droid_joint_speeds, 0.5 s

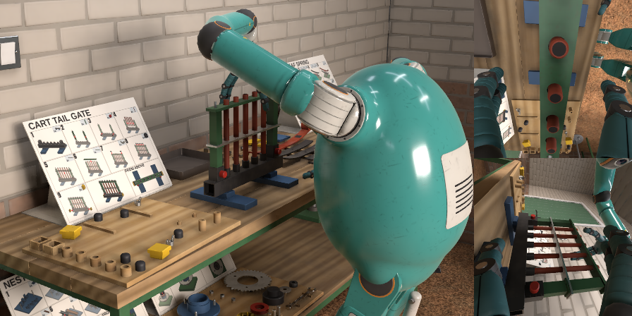R joints 69 81 -124 117 45 70 -10, 287 -174 961, 23 95 21, -23 -16 96, 126, tips 0 -75 146, 12 74 147, -12 74 147. L joints 120 34 -81 81 -65 91 -107, 441 -26 1122, 0 -1 -100, -100 -2 0, 126, tips 0 75 146, 12 -73 147, -12 -73 147. Torso joints 482. Base. Camera -721 1568 1523, 58 -77 -28, -80 -60 -1

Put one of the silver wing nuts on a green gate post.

[0.00, 0.00, 0.00, 0.00, 0.00, 0.00, 0.00, 0.00, 0.000, 0.000, 0.000, 0.000, 0.000, 0.000, 0.000, 0.000, 0.000, 0.09, 0.04, 0.05, -0.07, 0.07, 0.13, 0.01, 0.05, 0.000, -0.020, 0.005, 0.000, 0.013, 0.005, 0.000, 0.013, 0.005, 0.000, 0.000, 0.000, 0.000]
